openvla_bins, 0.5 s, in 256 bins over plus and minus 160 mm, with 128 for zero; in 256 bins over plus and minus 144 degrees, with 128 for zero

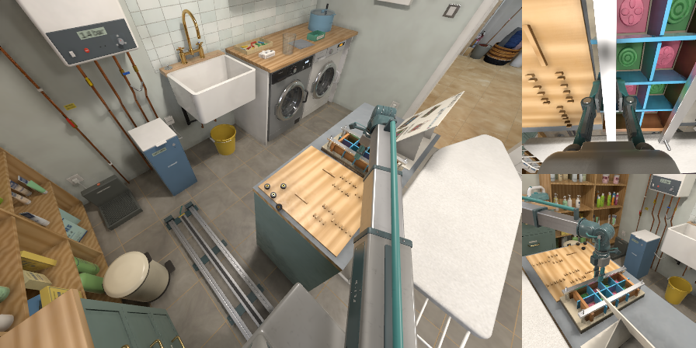R 486 -95 937, -1 61 79, 75 -52 41, 21. Base. Camera 1613, 0 -62 -79

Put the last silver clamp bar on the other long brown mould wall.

128 129 130 128 128 128 110 128 128 128
